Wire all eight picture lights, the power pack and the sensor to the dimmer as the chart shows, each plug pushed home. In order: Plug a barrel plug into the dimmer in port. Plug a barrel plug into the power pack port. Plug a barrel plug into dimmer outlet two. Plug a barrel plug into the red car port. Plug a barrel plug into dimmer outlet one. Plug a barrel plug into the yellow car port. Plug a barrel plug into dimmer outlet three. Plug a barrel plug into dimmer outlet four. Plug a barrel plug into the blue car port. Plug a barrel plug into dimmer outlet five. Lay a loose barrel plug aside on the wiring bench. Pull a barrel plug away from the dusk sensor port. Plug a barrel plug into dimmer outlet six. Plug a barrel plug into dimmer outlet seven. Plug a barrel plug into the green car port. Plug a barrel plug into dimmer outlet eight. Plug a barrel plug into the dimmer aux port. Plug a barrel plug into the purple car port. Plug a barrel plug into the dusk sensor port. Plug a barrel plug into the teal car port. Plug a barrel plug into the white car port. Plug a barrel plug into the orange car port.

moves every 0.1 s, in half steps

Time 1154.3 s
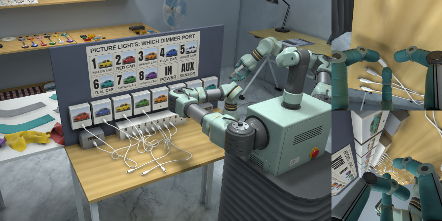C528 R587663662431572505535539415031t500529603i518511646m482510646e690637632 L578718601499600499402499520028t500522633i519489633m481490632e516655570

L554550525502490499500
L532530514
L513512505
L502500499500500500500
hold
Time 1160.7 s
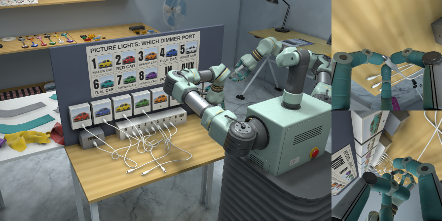C528 R587663662431572505535539415031t500529603i518511646m482510646e690637632 L557697621491598517460481589013t500516632i512493632m488492632e510632563

L478486515509530504500
L483488510508524502500
L490492506
L496494501502506500500
hold
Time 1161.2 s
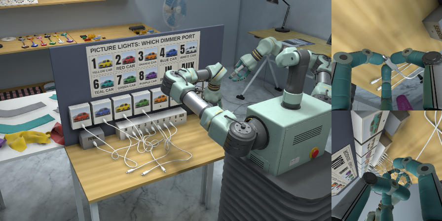C528 R587663661431572505535539415031t500529603i518511646m482510646e690637632 L554695624492597522472477593013t500516632i512493632m488492632e508631561

hold
hold
R488502483499498504500 L495496497504506501500
R477508468498498508500 L491494496508514502500
R460516450497496514500 L484492496514524501500
R450518439496496516500 L481490495516530502500
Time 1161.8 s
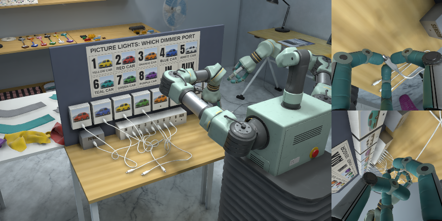C528 R583665657428570503534539415031t500529603i518511646m482510646e690639633 L552695624493596527480472594013t500516632i512493632m488492632e506630559

R446520432494496517500 L477488495518532502500
R444522432494496517500 L477488495518532500500
R446522432494496519500 L476488497520532501500
R444522432494496519500 L476488497519534498500
R444522432494498519500e475526511 L476488497519534498500
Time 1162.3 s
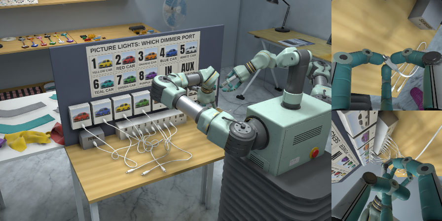C528 R571670642419559498531540414031t500529603i518511646m482510646e687646635 L548692624501591541504459591013t500516632i512493632m488492632e496633551

R444524432494498517500 L474488496519534496500
R444524432492498517500 L472488496519532496500
R445520434492496517500 L472486496519532496500
R452518440492498515500 L472488498518532494500
R462512452495498511500 L474490496518534494500
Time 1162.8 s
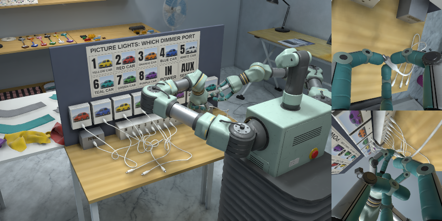C528 R558675628413548493528538412031t500529603i518511646m482510646e680652637 L542690624516584552525446580013t500516632i512493632m488492632e487639540

R478506470496500507500 L472490498516534491500
L474488496516534491500
R499500494 L472488498517532490500
L474488498517532490500
L476490498514528491500
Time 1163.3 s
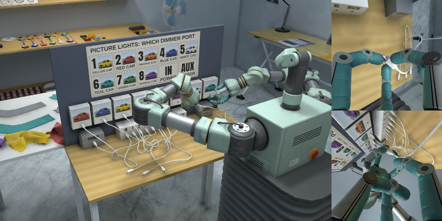C528 R555676624411545492527537411031t500529603i518511646m482510646e677655638 L536688624535575555540434564013t500516632i512493632m488492632e481647530

L482492498512522493500
L490494498507514496500
hold
Lt500497497i499502499m500502499
hold
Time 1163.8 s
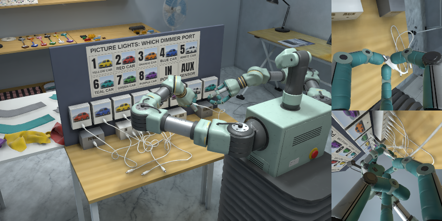C528 R555676624411545492527537411031t500529603i518511646m482510646e677655638 L534687624544571555544430556013t500516632i512493632m488492632e479650527

L500498498
hold
Lt500497499i498503499
R499498498
L502498499
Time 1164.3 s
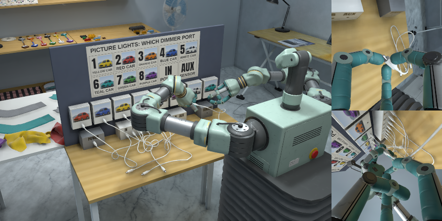C528 R555676624411545492527538411031t500529603i518511646m482510646e677655638 L534687624544571555544430556013t500516632i512493632m488492631e479650527

hold
hold
hold
R491504496503496503500 L503498497
R481510495505494505500
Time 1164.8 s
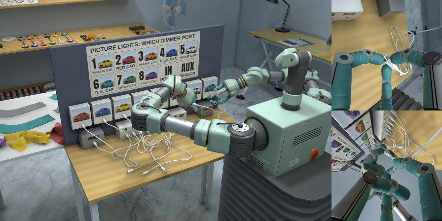C528 R554677624411545492528539412031t500529602i518511646m482510646e677655638 L534687624544571555544430556013t500516632i511493632m488492631e479650527

R470516495506492508500
R462520495506492508500
R458520494506494508500
R456520496505496505500e460518505
R457518498
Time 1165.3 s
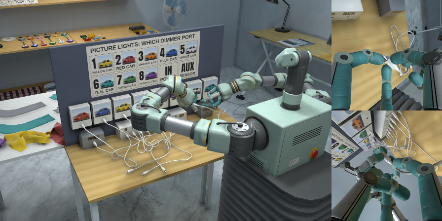C528 R545681624409541489530544415031t500529603i518511646m482510646e669660639 L534687624544571555544430556013t500516632i511493632m488492631e479650527

R457516500 L500496498
R461516499
R469510499
R482504500
hold
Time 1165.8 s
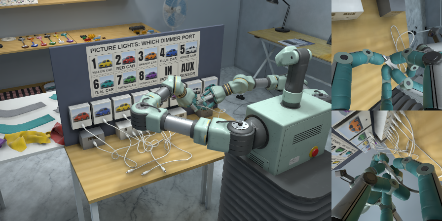C528 R538684624409541489530544415031t500529603i518511646m482510646e661662639 L534687624544571555544430556013t500516632i511493632m488492631e479649527

hold
hold
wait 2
R503498495
R504496493
hold
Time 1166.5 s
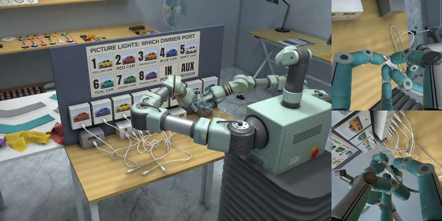C528 R538684624409540489530544415031t500529603i518511646m482510646e661663639 L534687624544571555544430556013t500516632i511493632m488492631e479649527

hold
hold
Ri495497501m505498501
hold
Rm505497501
Ri495497500m505497500
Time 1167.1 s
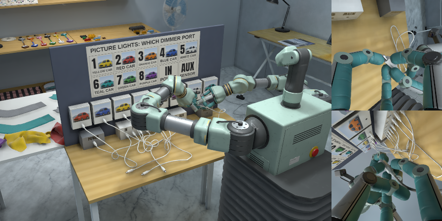C528 R538684624409540489530544415025t500529603i514508647m486508648e661663639 L534687624544571555544430556013t500516632i511493632m488492632e479649527

Ri495497500m504497500
Ri495497500m505497500
Ri494497499
Ri494497499m506497500
Ri492497498m507497499
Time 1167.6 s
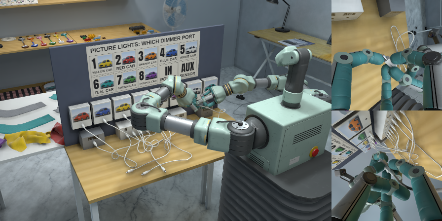C528 R538684624409540489530544415022t500529603i511506649m486507650e662663639 L534687624544571555544430556013t500515632i512493632m488492631e479649527

Ri491496496m507497498
Ri489496495
Ri488496494
hold
Lm500502500
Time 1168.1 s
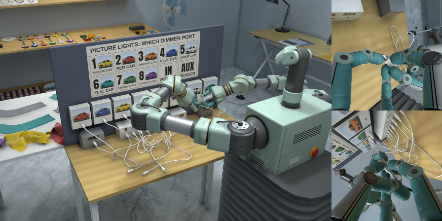C528 R538684623409541489530544415021t500529603i509505648m486506651e662663639 L534687624544571555544430556013t500515632i512493632m488492631e479649527

Lt500499499i499501499m500501500
Lt500501500i501500500m499500500
Lt500502500i502499500m498499500
Lt500504500i503498500m496498500
Lt500505500i504498500m495497500
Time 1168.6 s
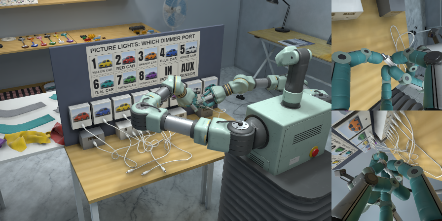C528 R538684624409540489530544415020t500529603i509504648m485505651e661663639 L534687624544571555544430556019t500519632i514491633m486491631e479649527

Lt500506500i506497499m495497500
Lt500503501i504498500m496498501
hold
hold
hold
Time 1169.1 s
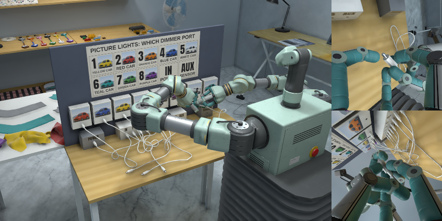C528 R538684624409540489530544415020t500529603i508503647m485506651e661663639 L534687624544571555544430556028t500523633i519489633m482489632e479649527

hold
hold
hold
L495498503
L488498509
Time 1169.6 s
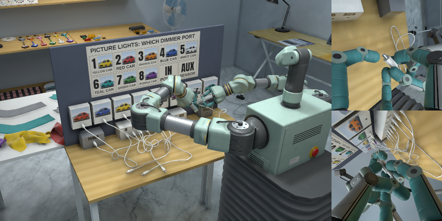C528 R538684624409540489530544415020t500529603i508503647m485506651e661663639 L534687624544571555544430556028t500523633i519489633m482489632e479649527

L478496513
L473494512
L470488507
L469482501
L471474493
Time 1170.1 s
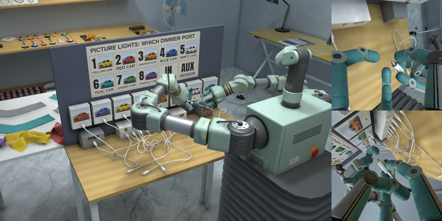C528 R538684624409540489530544415020t500529603i508502647m485506651e661663639 L527685627544571555544430556028t500523633i519489633m482489632e479649527

L476470488
L479470485
L481470483
L486474482
L490476483
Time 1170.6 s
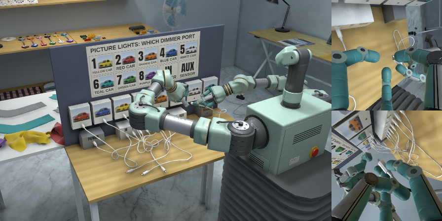C528 R538684624409540489530544415020t500529603i508502647m485506651e661663639 L522679623544571555544430556028t500523633i519489633m482489632e478647524

L496484489
hold
hold
hold
hold
hold
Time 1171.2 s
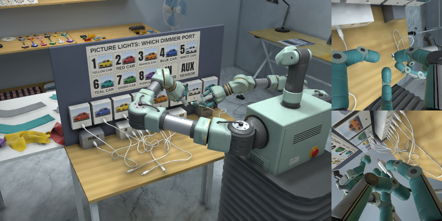C528 R538684624409540489530544415020t500529603i508502647m485506651e661663639 L522678623544571555544430556028t500523633i519489633m482489632e478646523

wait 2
L499494485495492503500
L496492472492484506500
L490490457488476509500
R501498496 L485490447485470511500
R499500496505504497500 L482488443481466510500
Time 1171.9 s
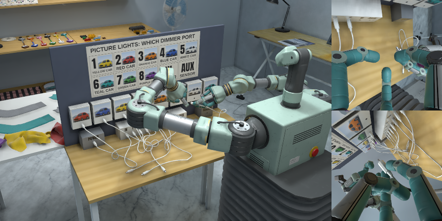C528 R538684624409540489530544415020t500529602i508502647m485506651e661663639 L520677616533577555539436566028t500523633i519489633m482489632e477641518

R495504497509508496500 L482490443479466510500
R490510498514514491500 L482490443479466510500
R485514501517516490500 L482490445479466510500
R484516500517520488500 L482488445478466507500
R483516502520520486500 L482488445478466507500
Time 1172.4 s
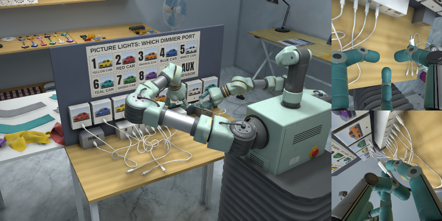C528 R536687624412547502525551417020t500529603i508502647m485506651e656664639 L515676603513586549523450583028t500523633i519489633m482489632e476632512

R481518502518520486500 L482490443476466505500
R481520504518520486500 L482490443476466505500
R481522504518520484500 L480490444477464503500
R482522506518520484500e439478496 L480490444477464501500
R482522506516520483500e434466493 L480492444477466501500
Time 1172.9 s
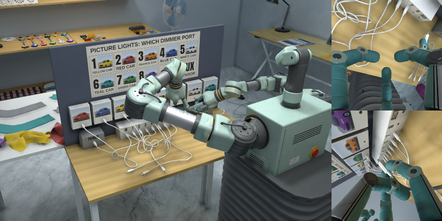C528 R531693626420555522519560422020t500529602i508502647m485506651e644662639 L510674590500594534499466594028t500523633i519489633m482489632e477626508

R481524504514520483500e426418493 L482492446478468499500
R478526505514518483500e416374483 L482490446478468499500
R481530510517520481500e410374473 L480492444478466497500
R482530514515520481500e412418465 L480488444479466495500
R480534516515520481500 L481490442479466495500
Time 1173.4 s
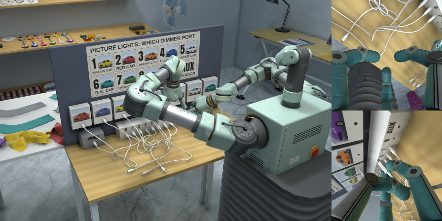C528 R526700628432561541516566427020t500529603i508502647m485506651e626640634 L505673577495598517474482595028t500523633i519489633m482489632e478622504

R478536517513520480500 L480492444479466493500
R476536515513520480500 L478492446479466493500
R478532513510518482500 L481494450481470492500
R483526510508514485500 L485492458485474492500e500492484
R492514506504508491500 L494494474491484496500
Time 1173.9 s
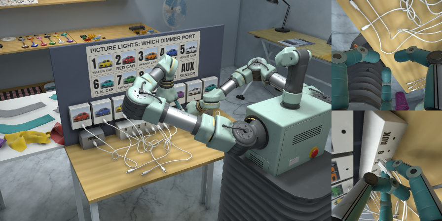C528 R521708632448566555516570431020t500529602i508502647m485506651e610640627 L500672565499600502450498587028t500523633i519489633m482489632e478621498

hold
hold
hold
R502498499
hold
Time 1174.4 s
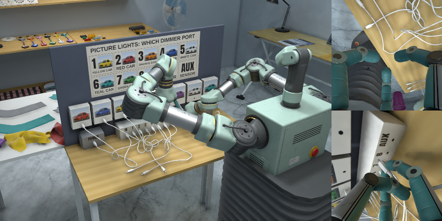C528 R521709633450566556516571431019t500529603i508502647m485506651e608640626 L499672564500600499447500585028t500523633i519489633m482489632e478620498

R500502498502502500500
R502508500 L502496499
R502516500503502503500
R503522503503502503500
R501524502503502503500e485516492
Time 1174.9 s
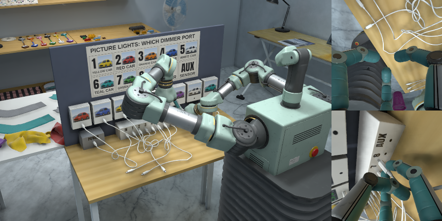C528 R521712633450565558514572432020t500529602i507502647m485506651e607642626 L499672564500600500448500585028t500523633i519489633m482489632e478620498

R501526502e484508490
R500524502502500500500
R500524502e487510493
R498520501
R498516501e487510493
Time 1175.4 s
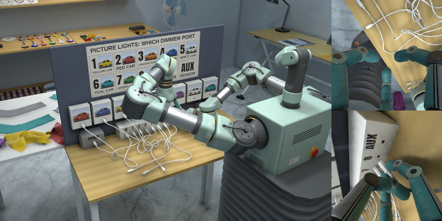C528 R520718634450564559514573433019t500529603i507502647m485506651e604643624 L499671564500600500448500585028t500523633i519489633m482489632e478620498

R498510500
hold
R502498499
hold
hold
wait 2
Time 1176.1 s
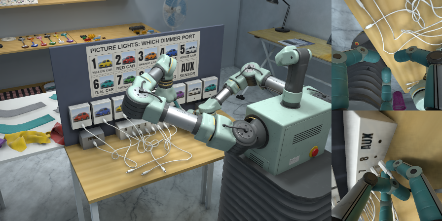C528 R520720634450564559514573433020t500529603i507502647m485506651e603644623 L499672564500600500448500585028t500523633i519489633m482489632e478620498

hold
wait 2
R504496501
hold
hold
R504496499
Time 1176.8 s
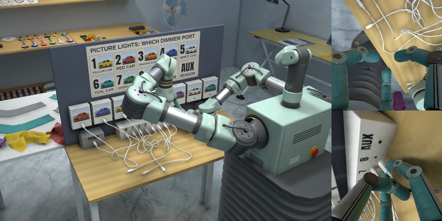C528 R520720634450564559514573433020t500529602i507502647m485506651e604644623 L499672564500600500448500585028t500523633i519489633m482489632e478620498

hold
hold
R497496503500502500500
R494498507
R495498505
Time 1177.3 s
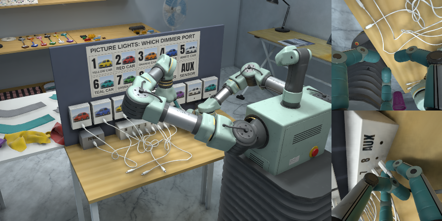C528 R519720635451564559513573433019t500529603i507502647m485506651e603644623 L499672564500600500448500585028t500523633i519489633m482489632e478620498

hold
R500496498500502502500
R502496499
hold
hold
R501498502
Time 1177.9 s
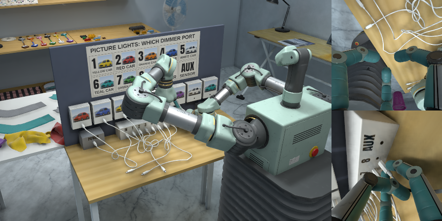C528 R519719635451564560512573432020t500529602i507502647m485506651e603645623 L499672564500600500448500585028t500523633i519489633m482489632e478620498

R501498504
R499498506
R499496504
R499496504
R501496504
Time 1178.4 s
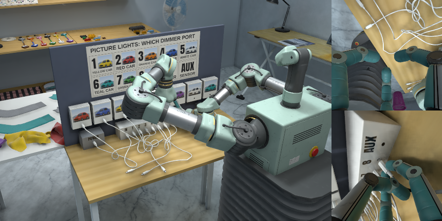C528 R518720636451564560512573432019t500529603i507502647m485506651e603645623 L499672564500600500448500585028t500523633i519489633m482489632e478620498

R501496506
R500498508
R498496510
hold
R500496508
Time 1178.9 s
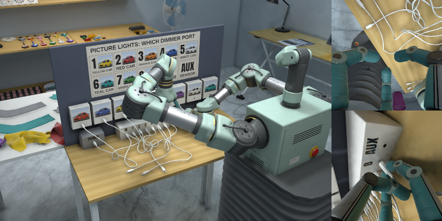C528 R517719637451564559513573432020t500529602i507503647m484508651e603646623 L499672564500600500447500585028t500523633i519489633m482489632e478620498

hold
hold
hold
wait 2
Rt500499499i505503500m496504500
Rm497505500
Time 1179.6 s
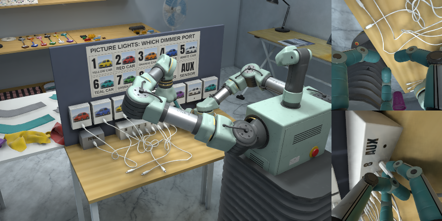C528 R517720638451564559513573432021t500529602i507504647m484509651e604646623 L499672564500600500448500585028t500523633i519489633m482489632e478620498

Rt500499498m497506500
Ri505503499m496504499
Rt500500499i505503499m495502499
Ri505503500m496500499
Rt500501501i506503501m499499498
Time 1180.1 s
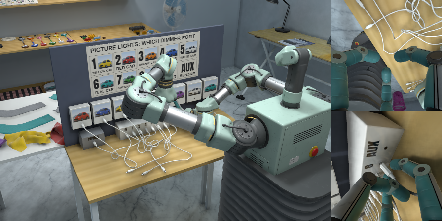C528 R517720638451564560512573432030t500528600i514508646m479513650e604646623 L499672564500600500448500585028t500523633i519489633m482489632e478620498

Rt500501502m501498498
Rm502498498
Rt500500501i501501500m502498498
hold
hold
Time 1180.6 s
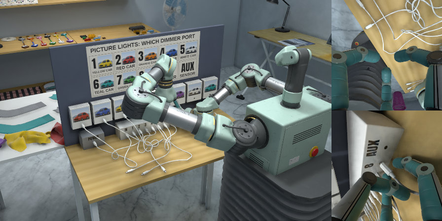C528 R517720638451564560512573433031t500528602i518510646m482510647e603646623 L499672564500600500447500585028t500523633i519489633m482489632e478620498

hold
R503496495495498497500
R506496491487494493500
R507494489483492492500
R507494489483492492500
